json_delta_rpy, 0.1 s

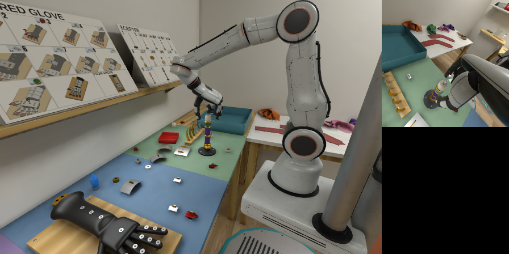R 484 -86 988, 16 -18 -97, -76 -65 0, 48, tips 21 19 176, 22 114 178, 9 62 104, -14 58 90, -30 54 82. Base. Camera 39 668 1281, 55 -75 -37, -81 -59 0

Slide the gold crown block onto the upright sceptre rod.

{"arm": {"position": {"x": -1.1, "y": 1.5, "z": 0.3}, "grip": 0.36, "ring": {"ring_x": 0.0, "ring_y": 0.2, "ring_z": 1.2}, "little": {"little_x": -0.3, "little_y": 1.0, "little_z": 1.6}}}
